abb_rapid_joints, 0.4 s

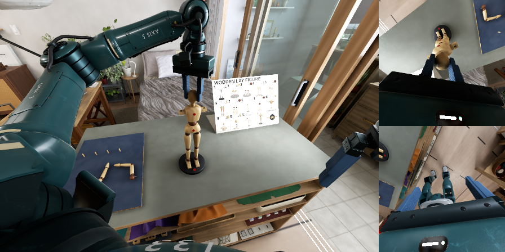R joints 94 37 -60 121 -69 116 -90, 326 -133 363, 0 0 -100, 0 -100 0, 110. L joints 106 48 -85 91 -78 106 -132, 480 260 352, 1 -1 -100, -7 100 -1, 33. Torso joints 491. Base. Head 31 38. Camera 102 44 571, 67 41 -62, 52 -86 0
T_ROB_R: MoveAbsJ [94.0,36.7,-59.7,120.9,-68.8,115.6,-90.0], vmax, fine, tool0;
T_ROB_R: g_MoveTo 110.0;
T_ROB_L: MoveAbsJ [106.5,48.5,-85.4,90.8,-78.5,106.0,-131.6], vmax, fine, tool0;
T_ROB_L: g_MoveTo 33.1;
Set_torso [490.9];
Set_base [0.0,0.0,0.0];
Set_head [31.2,38.4];

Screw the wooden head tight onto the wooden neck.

T_ROB_L: MoveAbsJ [106.3,48.5,-85.1,91.0,-78.6,106.1,-134.9], vmax, fine, tool0;
T_ROB_L: g_MoveTo 0.0;
Set_base [0.1,0.0,0.0];
